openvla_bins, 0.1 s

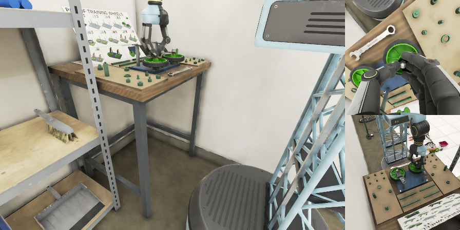R -79 -299 764, -4 87 49, -92 16 -36, 12, tips 0 -17 176, 30 5 177, 0 18 178, -30 8 177. Base. Camera 1012, 3 -87 -49

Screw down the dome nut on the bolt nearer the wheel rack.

128 128 128 128 130 129 1 128 128 128 128 128 128 128 128 128 128 128 128 128 128 128
